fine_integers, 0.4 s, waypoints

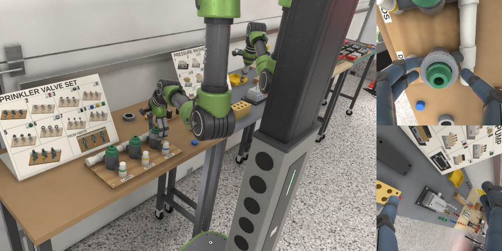R 388 -486 259, 53 -46 -71, 53 -47 71, 126, tips 0 -75 146, 12 74 147, -12 74 147. L 381 101 85, -1 0 -100, 97 -22 -1, 66, tips 0 43 145, 12 -41 147, -12 -40 147. Camera -433 893 792, 55 -67 -50, -73 -67 11
38823,-48598,25886,21829,9939,4132,12610,0,-7486,14559,1151,7367,14672,-1151,7367,14672,38096,10064,8458,-24541,-19549,57,6628,0,4292,14549,1151,-4074,14684,-1152,-4017,14702

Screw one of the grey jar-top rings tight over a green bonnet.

38819,-48576,25895,21834,9941,4137,12610,0,-7483,14560,1151,7360,14675,-1152,7360,14675,38086,10087,8509,-23415,-20870,75,6916,0,4327,14547,1152,-4283,14677,-1152,-4224,14695
